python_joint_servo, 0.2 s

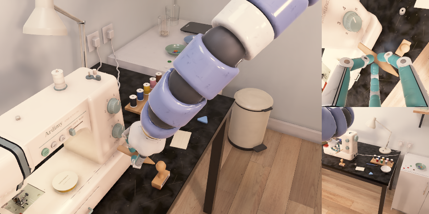R joints 9 33 -36 -10 -27 -18 -97, 785 169 153, 47 -21 -86, -88 2 -48, 12, tips 0 -12 145, 13 5 145, -15 6 146. Torso joints 670. Camera 461 634 699, 39 -72 -58, -88 -48 0
arm.servo_j([0.153, 0.581, -0.626, -0.173, -0.467, -0.320, -1.697])
arm.gripper.move(0.012)
arm.move_thumb(0.000, -0.012, 0.145)
arm.move_index(0.013, 0.005, 0.145)
arm.move_middle(-0.015, 0.006, 0.146)
torso.move(0.670)

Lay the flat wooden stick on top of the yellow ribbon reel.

arm.servo_j([0.074, 0.567, -0.609, -0.190, -0.789, -0.261, -1.457])
arm.gripper.move(0.000)
arm.move_index(0.009, 0.005, 0.144)
arm.move_middle(-0.010, 0.006, 0.144)
